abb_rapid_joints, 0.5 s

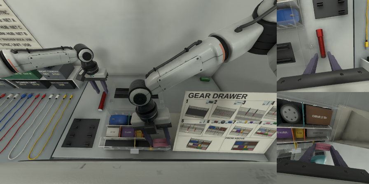R joints 107 7 -118 116 119 -76 99, 221 -90 80, -33 -33 -88, -1 -93 36, 63. L joints 92 41 -105 88 92 -76 -134, 512 231 52, 0 0 -100, 0 100 0, 42. Torso joints 393. Base. Head 0 52. Camera 145 0 515, 62 0 -79, 0 -100 0
T_ROB_R: MoveAbsJ [107.0,6.7,-118.3,116.3,119.4,-76.2,98.7], vmax, fine, tool0;
T_ROB_R: g_MoveTo 63.0;
T_ROB_L: MoveAbsJ [91.9,40.7,-105.0,87.8,92.1,-76.4,-133.5], vmax, fine, tool0;
T_ROB_L: g_MoveTo 42.3;
Set_torso [392.9];
Set_base [0.0,0.0,0.0];
Set_head [0.1,51.9];

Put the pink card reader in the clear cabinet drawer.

T_ROB_R: MoveAbsJ [107.0,6.8,-118.3,116.1,119.4,-76.3,98.6], vmax, fine, tool0;
T_ROB_R: g_MoveTo 78.0;
Set_head [0.2,51.9];
